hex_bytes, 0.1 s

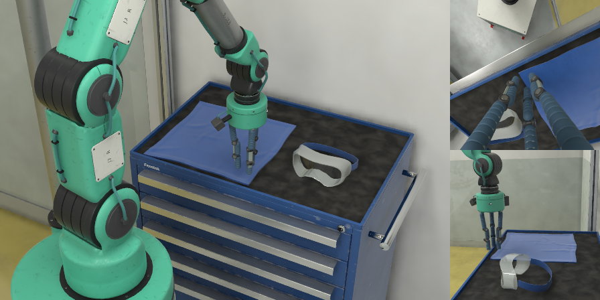R 49 1064 1481, 0 100 0, -98 0 20, 28. Camera 2082, 0 57 82, 100 1 0

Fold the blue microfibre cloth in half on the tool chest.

7F0815877800800800C7B
